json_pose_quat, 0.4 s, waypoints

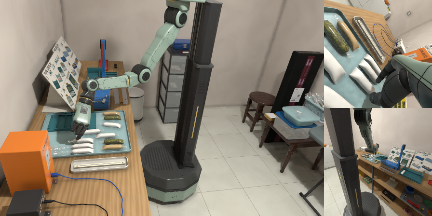R 646 438 56, 37 1 -93, -6 100 -1, 16, tips 20 31 149, 20 81 150, 8 52 89, -13 49 79. Base. Camera 475 1508 836, -21 -84 -50, -98 18 9
{"arm": {"position": [0.646, 0.438, 0.056], "rotation": [0.191, -0.029, 0.981, 0.001], "gripper": 0.016, "thumb": [0.020, 0.031, 0.149], "index": [0.020, 0.081, 0.150], "middle": [0.008, 0.052, 0.089], "ring": [-0.013, 0.049, 0.079]}, "base": [0.000, 0.000, 0.000]}

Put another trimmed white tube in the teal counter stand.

{"arm": {"position": [0.650, 0.441, 0.023], "rotation": [0.192, -0.024, 0.981, 0.003], "gripper": 0.017}}
